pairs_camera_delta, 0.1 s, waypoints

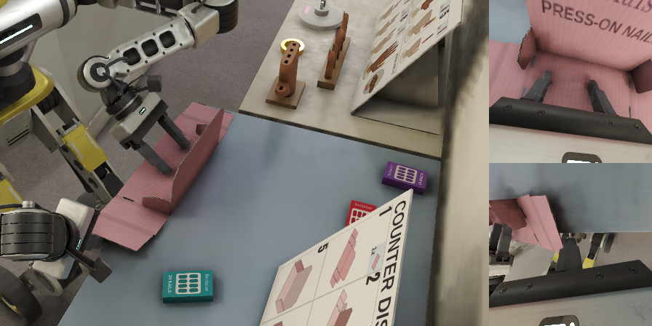R -254 132 879, 13 19 97, -35 93 -13, 0. L -138 -15 1017, 63 70 33, -40 66 -63, 66. Base. Camera 753, 3 -68 -73

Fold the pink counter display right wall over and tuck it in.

R: position x=+1 y=+1 z=+1 rotation rx=+0.6 ry=+0.0 rz=+0.0 grip=+1 | L: position x=+0 y=+5 z=+6 rotation rx=+0.8 ry=-0.9 rz=+0.9 grip=+1
